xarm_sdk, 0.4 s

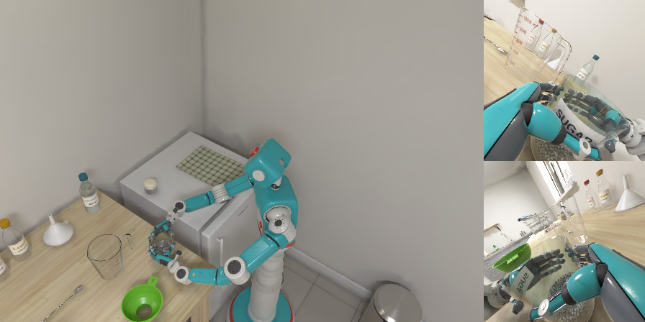R 492 25 116, -2 99 -14, 100 2 -1, 63, tips 11 -17 77, 14 73 81, 2 72 82, -8 70 81, -19 65 69. L 492 52 115, 1 -100 -3, -100 -1 0, 63, tips 13 18 77, 15 -72 81, 3 -73 80, -9 -70 80, -18 -65 70. Camera 400 939 1322, -17 -73 -66, -98 18 5
right.set_servo_cartesian([492.4, 25.3, 116.4, -177.5, -82.2, 88.5])
right.set_gripper_position(850)
right.move_thumb(11.4, -17.2, 76.9)
right.move_index(14.3, 72.7, 80.8)
right.move_middle(2.5, 72.1, 81.7)
right.move_ring(-8.1, 70.5, 80.5)
right.move_little(-18.8, 65.4, 69.4)
left.set_servo_cartesian([492.1, 52.1, 115.1, -176.7, -88.0, -92.5])
left.set_gripper_position(850)
left.move_thumb(12.6, 17.9, 76.5)
left.move_index(14.9, -71.8, 80.7)
left.move_middle(2.7, -73.3, 80.2)
left.move_ring(-8.6, -70.2, 80.0)
left.move_little(-18.3, -64.8, 69.7)

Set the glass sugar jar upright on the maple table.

right.set_servo_cartesian([492.2, 26.7, 116.3, -177.5, -82.2, 88.5])
right.move_thumb(8.7, -26.5, 65.9)
right.move_index(14.3, 89.9, 68.0)
right.move_middle(2.5, 87.5, 71.3)
right.move_ring(-8.1, 88.2, 69.0)
right.move_little(-20.8, 81.9, 55.1)
left.set_servo_cartesian([492.0, 51.7, 115.3, -177.4, -88.0, -91.7])
left.move_thumb(9.3, 26.3, 66.7)
left.move_index(13.8, -87.3, 70.3)
left.move_middle(2.7, -87.1, 71.2)
left.move_ring(-8.5, -87.9, 68.6)
left.move_little(-20.2, -83.1, 54.5)
